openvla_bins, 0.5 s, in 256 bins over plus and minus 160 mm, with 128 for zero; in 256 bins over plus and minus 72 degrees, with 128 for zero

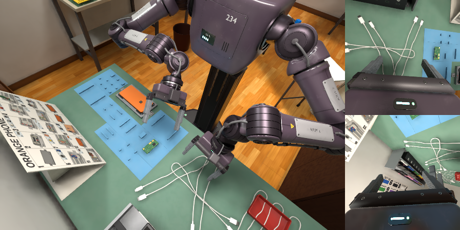R -35 28 580, -25 97 -4, 84 24 49, 110. L 89 171 607, -43 64 63, -69 -69 23, 110. Base. Camera 719, 6 -55 -83

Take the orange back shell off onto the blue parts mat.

106 122 201 166 94 111 255 128 128 128 128 128 128 255 128 128 128
